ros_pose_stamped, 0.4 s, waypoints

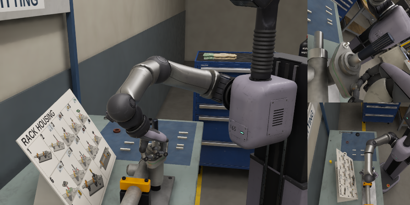R 438 30 136, 0 0 -100, -100 -6 0, 0, tips 14 29 90, 16 44 90, 5 37 60, -8 34 54. Base. Camera 782 759 572, -41 -86 -31, -90 43 -1
pose: {position: {x: 0.4384, y: 0.0304, z: 0.1362}, orientation: {x: -0.729, y: 0.685, z: -0.001, w: 0.000}}
gripper: {position: 0.0000}
thumb: {thumb_x: 0.0142, thumb_y: 0.0287, thumb_z: 0.0895}
index: {index_x: 0.0160, index_y: 0.0443, index_z: 0.0903}
middle: {middle_x: 0.0054, middle_y: 0.0371, middle_z: 0.0603}
ring: {ring_x: -0.0084, ring_y: 0.0341, ring_z: 0.0540}
base: {forward: 0.0000, left: 0.0000, turn_left: 0.000}

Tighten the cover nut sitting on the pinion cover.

pose: {position: {x: 0.4403, y: 0.0297, z: 0.1354}, orientation: {x: -0.552, y: 0.834, z: -0.002, w: -0.001}}
gripper: {position: 0.0005}
thumb: {thumb_x: 0.0153, thumb_y: 0.0339, thumb_z: 0.0872}
index: {index_x: 0.0166, index_y: 0.0399, index_z: 0.0878}
middle: {middle_x: 0.0054, middle_y: 0.0371, middle_z: 0.0570}
ring: {ring_x: -0.0084, ring_y: 0.0341, ring_z: 0.0512}
base: {forward: 0.0000, left: 0.0001, turn_left: 0.000}
